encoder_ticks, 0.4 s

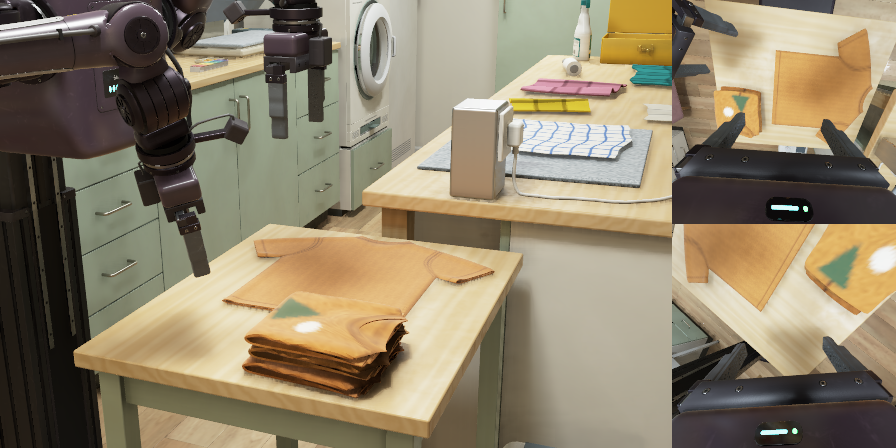R joints 91 75 -86 131 -78 17 108, 353 -203 142, -4 35 -94, 64 -71 -29, 110. L joints 145 -2 -124 93 -50 53 -172, 441 -50 274, 0 0 -100, 0 100 0, 110. Torso joints 706. Base. Camera 914 -1089 494, -36 88 -31, 93 37 -1
3088,2907,1071,3536,1161,2241,3276,110,3696,2025,641,3109,1478,2648,89,110,706,0,0,2048

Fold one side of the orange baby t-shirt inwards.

3274,2836,883,3546,1167,2230,3233,110,3694,2025,641,3110,1479,2646,90,110,707,0,0,2048
